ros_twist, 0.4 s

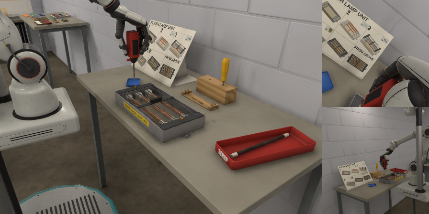R 465 48 217, 4 1 -100, 99 10 4, 36, tips 22 38 176, 30 94 178, 6 95 178, -18 88 173, -39 91 155. Base. Camera 78 -965 506, 41 79 -46, 89 -46 0

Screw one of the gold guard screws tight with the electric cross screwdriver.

twist: {linear: {x: 0.003, y: 0.000, z: -0.023}, angular: {x: -0.07, y: 0.01, z: 0.00}}
gripper: {position: 0.021}
thumb: {thumb_x: 0.000, thumb_y: 0.000, thumb_z: 0.000}
index: {index_x: 0.000, index_y: 0.000, index_z: 0.000}
middle: {middle_x: 0.000, middle_y: 0.000, middle_z: 0.000}
ring: {ring_x: 0.000, ring_y: 0.000, ring_z: 0.000}
little: {little_x: 0.000, little_y: 0.000, little_z: 0.000}
cmd_vel: {linear: {x: 0.000, y: 0.000}, angular: {z: 0.000}}
